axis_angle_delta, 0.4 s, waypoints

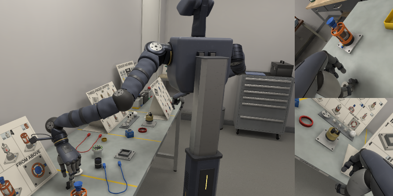R 431 -66 125, 1 0 -100, 53 85 1, 16, tips 15 25 124, 15 69 126, 7 43 74, -10 40 66, -21 39 60. L -178 650 57, 0 0 -100, 82 58 0, 18, tips 15 -24 124, 15 -70 125, 7 -44 74, -10 -41 66, -22 -39 59. Base. Camera -1066 547 632, 93 -24 -26, -24 -97 2

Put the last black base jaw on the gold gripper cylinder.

right position: 0.0 0.0 0.0; thumb: 0.0 0.1 0.0; index: 0.0 -0.1 -0.1; middle: 0.0 0.0 0.0; ring: 0.0 0.0 0.0; little: 0.1 0.0 -0.1
left position: 0.2 0.1 -2.7; rotation: 0.79 0.47 -0.39 0.1; gripper: 1.9; thumb: 0.0 0.1 0.0; index: 0.0 -0.1 0.0; middle: 0.0 0.0 0.0; ring: 0.0 0.0 0.0; little: 0.0 0.0 0.0
base: 0.0 0.0 0.0
